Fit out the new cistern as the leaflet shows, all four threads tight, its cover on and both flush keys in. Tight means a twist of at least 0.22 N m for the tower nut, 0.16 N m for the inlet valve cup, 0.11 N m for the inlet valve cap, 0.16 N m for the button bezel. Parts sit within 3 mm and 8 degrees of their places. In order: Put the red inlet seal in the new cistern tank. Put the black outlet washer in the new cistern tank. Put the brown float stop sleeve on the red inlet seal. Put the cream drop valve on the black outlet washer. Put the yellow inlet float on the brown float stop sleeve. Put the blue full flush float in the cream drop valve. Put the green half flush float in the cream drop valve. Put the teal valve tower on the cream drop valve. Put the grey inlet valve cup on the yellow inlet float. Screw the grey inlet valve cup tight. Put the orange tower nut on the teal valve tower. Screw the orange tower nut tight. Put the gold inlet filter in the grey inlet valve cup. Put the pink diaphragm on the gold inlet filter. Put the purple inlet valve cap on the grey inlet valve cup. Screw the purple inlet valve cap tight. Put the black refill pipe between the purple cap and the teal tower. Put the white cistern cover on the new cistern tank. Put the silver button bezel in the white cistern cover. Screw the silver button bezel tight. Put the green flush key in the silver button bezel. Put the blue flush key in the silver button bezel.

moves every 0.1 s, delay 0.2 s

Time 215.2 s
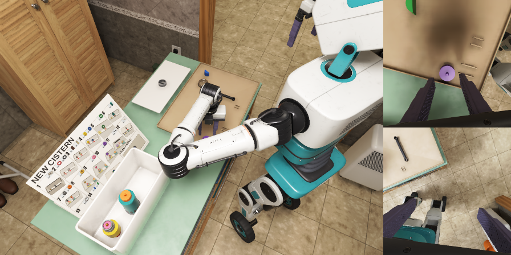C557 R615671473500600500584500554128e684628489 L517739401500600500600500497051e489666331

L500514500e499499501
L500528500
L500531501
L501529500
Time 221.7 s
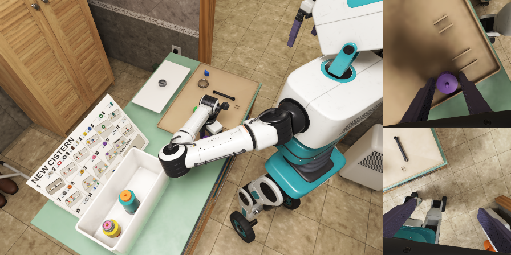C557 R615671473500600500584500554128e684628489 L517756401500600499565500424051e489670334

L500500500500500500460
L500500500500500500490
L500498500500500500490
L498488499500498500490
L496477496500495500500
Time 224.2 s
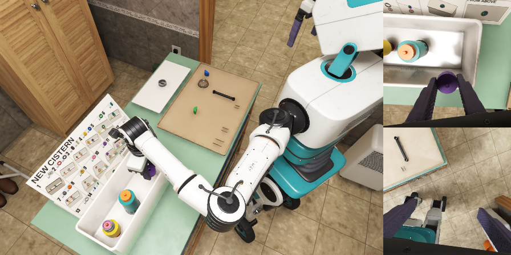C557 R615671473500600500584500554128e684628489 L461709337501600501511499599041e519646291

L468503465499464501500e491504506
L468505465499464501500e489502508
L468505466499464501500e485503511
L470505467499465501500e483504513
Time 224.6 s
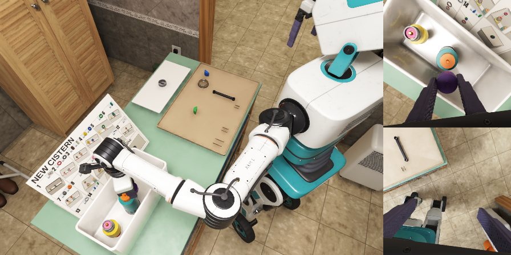C557 R615671473500600500584500554128e684628489 L447710321501600500455500589041e515647294

L475505473499471501500e484504513
L481504481499479501500e488505511
L490502490499490501500
hold
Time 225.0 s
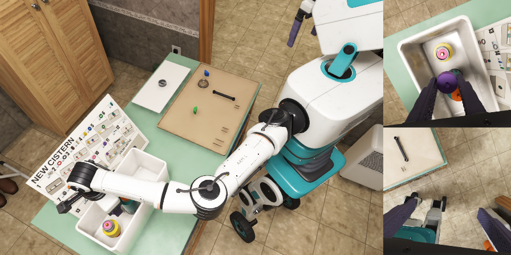C557 R615671473500600500584500554128e684628489 L435712308501600501418500557041e508649300

hold
L500500501500500500500
hold
L499501499
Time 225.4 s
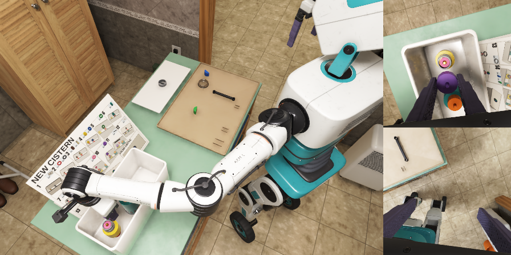C557 R615671473500600500584500554128e684628489 L434713306500600500415500553041e508649300

L496504493
L493509487
L491515485
L492518487499500501500
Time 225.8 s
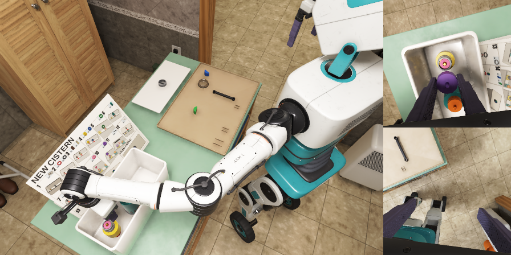C557 R615671473500600500584500554128e684628489 L432714304501600500415500552041e506650302

L496516492
L499511497
L500508499
L500506501
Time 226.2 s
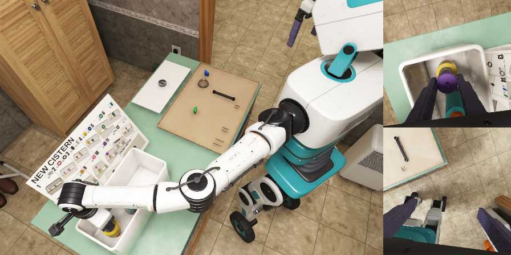C557 R615671473500600500584500554128e684628489 L430721299500600500415500552041e505652303

L500503500
L499501500
hold
hold
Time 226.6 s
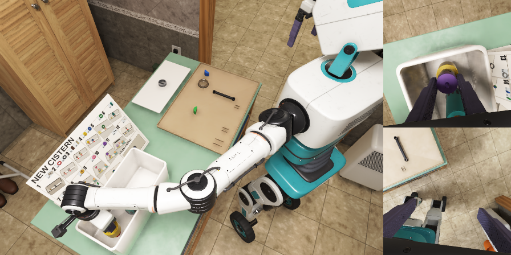C557 R615671473500600500584500554128e684628489 L430723299500600500415500552041e505652303

L499501500500522500500
L499501500500544500500
L499501500500550500500
L499501500500551500500
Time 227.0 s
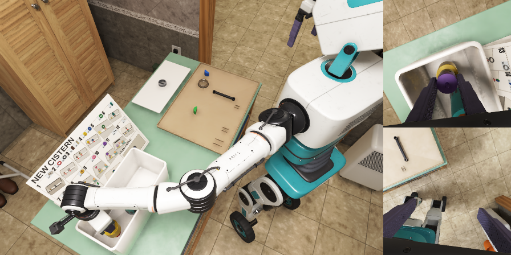C557 R615671473500600500584500554128e684628489 L430723299500600500436500577041e505651303

L499501500500551499500e500505501
L499501500500551499500
L499501500500551500500
L499501500500551500500
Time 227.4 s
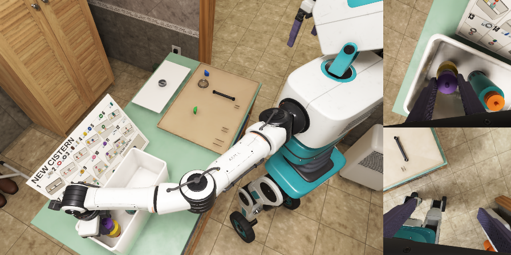C557 R615671473500600500584500554128e684628489 L430723299500600500509500600041e505653303

L499501500500551500500
L499501500500551500500
L499501500500551500500
L499501500500551500500e498504500
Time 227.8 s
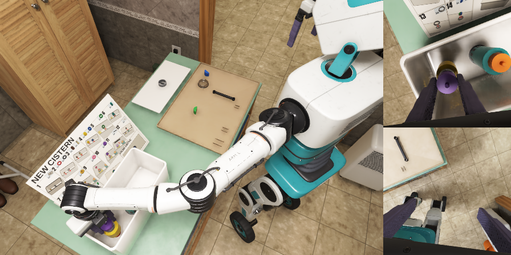C557 R615671473500600500584500554128e684628489 L430723299500600500577500564041e505652303

L499501500500551500500
L499501500500551500500
L499501500500551500500
L499501500500551500500
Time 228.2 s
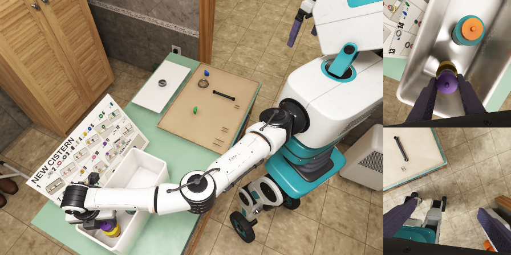C557 R615671473500600500584500554128e684628489 L430723299500600500598500481041e505653303

L499501500500550500500
L499501500500550500500
L499501500500551500500e497504501
L499501500500548500500
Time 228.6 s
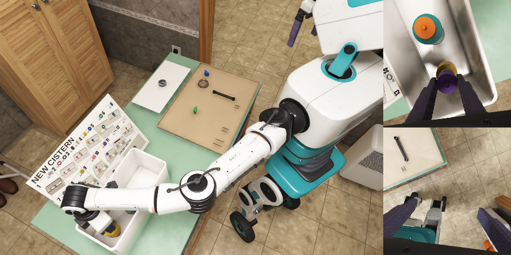C557 R615671473500600500584500554128e684628489 L430723299500600500564500424041e505652303

L499501500500529500500
hold
L499501500500501500500
hold
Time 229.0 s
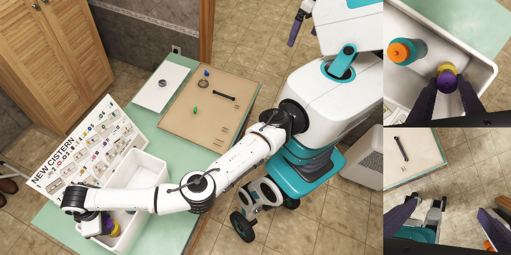C557 R615671473500600500584500554128e684628489 L430723299500600500524500403041e505653303

hold
L499501500500500500514
L499501500500500500511
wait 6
L499501500
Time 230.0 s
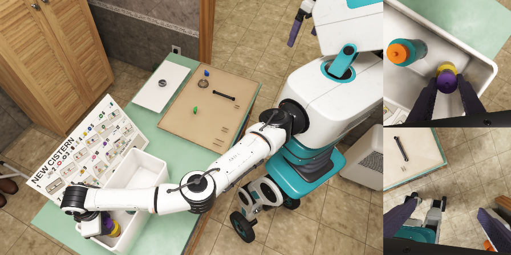C557 R615671473500600500584500554128e684628489 L430723299500600500523500403047e505653303

hold
L500500500499496500500
L500500500499477500500
L500500500500457500500
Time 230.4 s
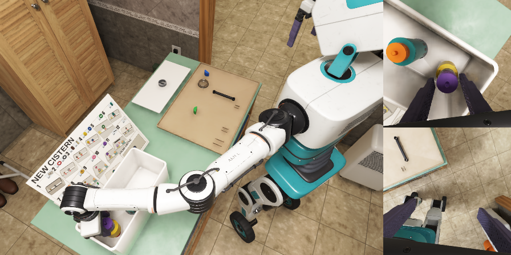C557 R615671473500600500584500554128e684628489 L430724299500600500526500403052e505653303

L500500500500448500500
L500500500500446500500
L500500500500447500500e499502500
L500499500500447500500
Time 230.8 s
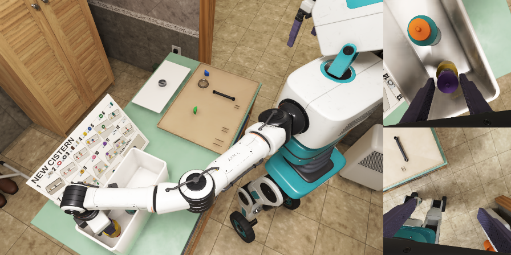C557 R615671473500600500584500554128e684628489 L430724299500600500584500446052e504652304

L500500501500447500500
L500500500500447500500
L500500500500447501500
L500500500500446501500e502501497
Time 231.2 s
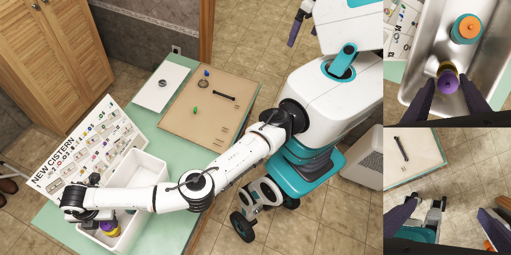C557 R615671473500600500584500554128e684628489 L430723299500600500594500535052e504653304

L501500500500446500500
L500500500500447500500
L500500500500447500500
L500500500500447500500
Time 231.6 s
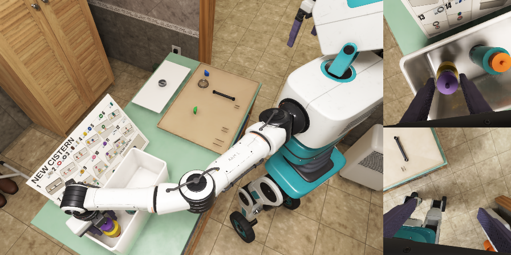C557 R615671473500600500584500554128e684628489 L430724299500600500547500588052e505652304

L500500500500447500500
L500500500500447500500e501502499
L500499500499447500500
L500500500500447500500
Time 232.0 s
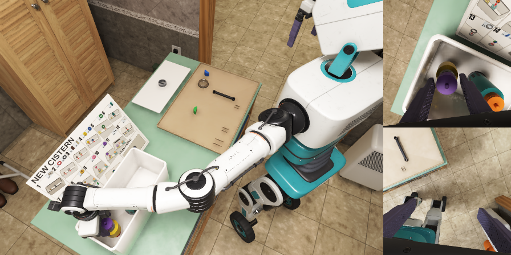C557 R615671473500600500584500554128e684628489 L430724299500600500468500595052e505652304

L500500500500447500500
L500500499500446500500
L500500500500446500500
L500500500500447500500e501502499
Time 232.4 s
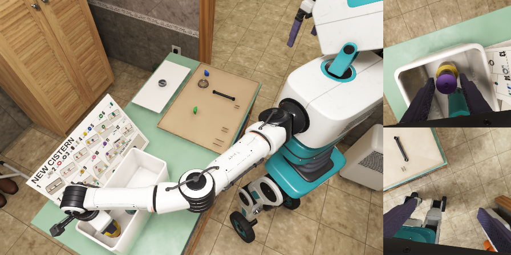C557 R615671473500600500584500554128e684628489 L430723299500600500405500531052e505651304

L500500500500447500500
L500500500500447500500
L500500500499447500500
L500500500500447499500
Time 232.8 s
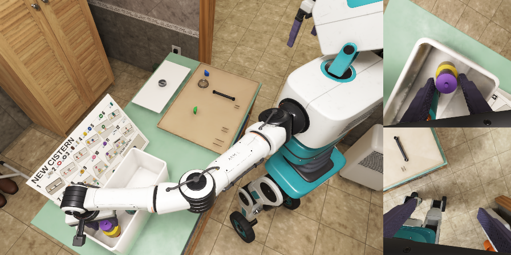C557 R615671473500600500584500554128e684628489 L430723299500600500408500460052e505651303

L500499500500447500500
L500500500500450500500e501502499
L500500500500469500500
hold
